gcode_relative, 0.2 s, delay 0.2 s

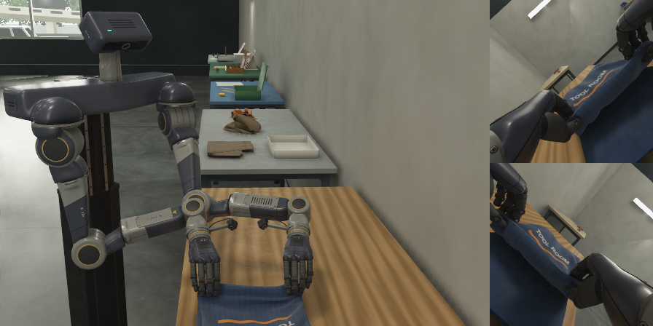R 463 -55 895, 31 -28 -91, 74 -53 42, 3, tips 14 41 122, 19 59 125, 4 58 125, -13 55 122, -28 55 109. L 616 79 896, 24 -34 -91, -43 80 -42, 0, tips 25 -44 122, 20 -61 126, 4 -55 124, -13 -52 122, -27 -53 109. Base. Camera 1230 -916 1572, -59 76 -28, 79 61 1

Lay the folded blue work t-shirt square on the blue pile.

T1 G91 G1 X-4.6 Y4.9 Z-5.4 A0.0 B0.0 C0.0 S0.0
T2 G91 G1 X-4.5 Y4.4 Z-5.3
